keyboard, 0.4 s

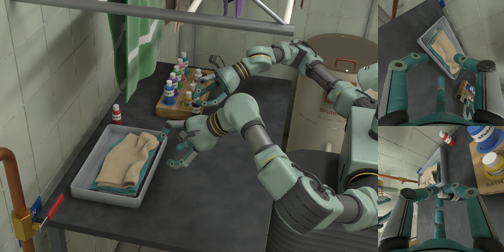R 50 904 1443, -83 44 -33, 42 90 14, 14, tips 0 -13 143, 15 5 144, -15 5 144. L -23 839 1091, -70 67 25, -63 -74 22, 59, tips 0 38 147, 32 -18 146, -32 -19 146. Base. Camera 1027, 2 57 82, 100 -3 0

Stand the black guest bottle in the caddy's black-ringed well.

R> d21 r3 w51 e1 x14
